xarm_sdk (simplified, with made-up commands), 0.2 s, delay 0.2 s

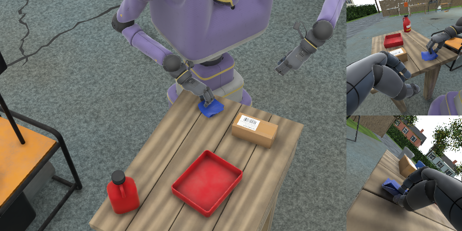R 307 -223 824, 35 9 -93, 90 24 36, 2, tips 25 30 106, 26 47 105, 7 47 105. L 410 45 939, -45 -23 -86, -48 88 1, 20, tips 27 -16 106, 26 -52 107, 7 -52 107. Camera 1289 -881 2112, -58 30 -75, 52 85 -6
right.set_servo_cartesian([307.2, -223.3, 824.0, 158.6, 0.2, 105.0])
right.set_gripper_position(16)
right.move_thumb(25.0, 29.6, 105.8)
right.move_index(26.3, 46.8, 104.8)
right.move_middle(7.2, 46.7, 104.8)
left.set_servo_cartesian([409.9, 45.0, 939.0, 179.3, -30.5, -151.1])
left.set_gripper_position(202)
left.move_thumb(27.3, -16.3, 106.2)
left.move_index(26.3, -51.5, 106.6)
left.move_middle(7.2, -51.5, 106.6)

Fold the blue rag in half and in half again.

right.set_servo_cartesian([306.9, -223.7, 823.2, 158.7, 0.1, 105.0])
right.set_gripper_position(178)
right.move_thumb(27.0, 25.6, 105.8)
right.move_index(26.3, 60.2, 106.9)
right.move_middle(7.2, 60.2, 106.9)
left.set_servo_cartesian([409.8, 45.0, 939.1, 179.3, -30.5, -151.1])
left.set_gripper_position(206)
left.move_thumb(27.3, -16.6, 106.1)
left.move_index(26.3, -52.1, 106.4)
left.move_middle(7.2, -52.1, 106.4)
